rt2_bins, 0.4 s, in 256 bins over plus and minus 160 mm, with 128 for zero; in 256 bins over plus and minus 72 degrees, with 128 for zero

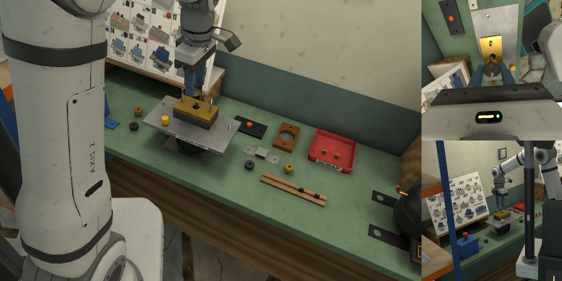R 247 418 198, 0 1 -100, -52 -85 -1, 39. Base. Camera 206 -188 648, 11 68 -72, 99 -8 8

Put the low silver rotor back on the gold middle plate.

0 132 125 111 128 129 130 183 128 128 128
